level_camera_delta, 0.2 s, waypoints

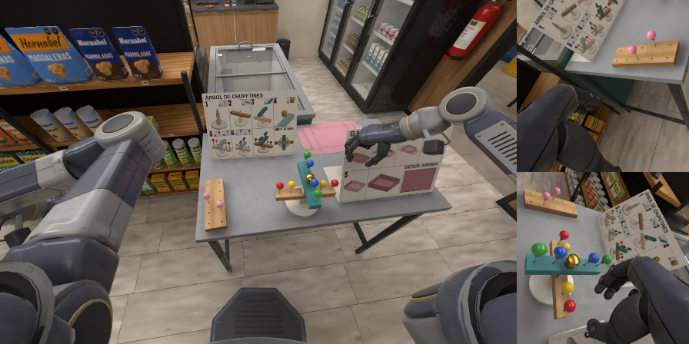R 304 423 374, 0 100 0, -86 0 52, 34, tips 15 22 124, 24 72 125, 6 72 125, -10 40 66, -21 39 59. L -438 496 226, 0 100 -1, -55 -1 -83, 96, tips 15 12 123, 21 -106 124, 4 -106 125, -13 -107 122, -28 -104 102. Base. Head 0 52. Camera 1517, 0 79 61, 100 0 0

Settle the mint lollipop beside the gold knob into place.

R543489473500512500499t500500500m500500500r500500500l500500499 L500500500500500500500t500500500 B500500500
